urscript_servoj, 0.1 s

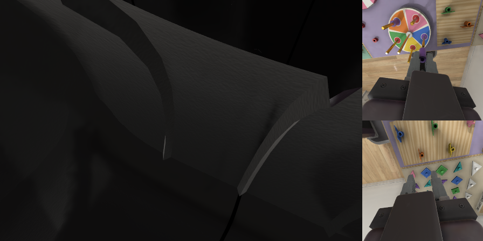R joints 13 19 56 97 0 8 -103, 339 -252 971, 0 0 -100, 100 1 0, 38. L joints -44 36 29 98 0 18 25, 320 -65 995, -1 1 -100, -33 -94 0, 16. Torso joints 878. Base. Camera 149 109 1469, 49 -16 -86, -31 -95 0
servoj([0.2188, 0.3290, 0.9827, 1.6932, 0.0065, 0.1370, -1.8011]) # right
rq_move(152) # right
servoj([-0.7734, 0.6197, 0.5072, 1.7152, 0.0000, 0.3063, 0.4396]) # left
rq_move(212) # left
set_torso([0.878])
set_base([0.000, 0.000, 0.0000])

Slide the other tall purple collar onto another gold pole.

servoj([0.2190, 0.3270, 0.9838, 1.6956, 0.0088, 0.1356, -1.8036]) # right
servoj([-0.7719, 0.6452, 0.5131, 1.6963, -0.0063, 0.2866, 0.4445]) # left
rq_move(255) # left
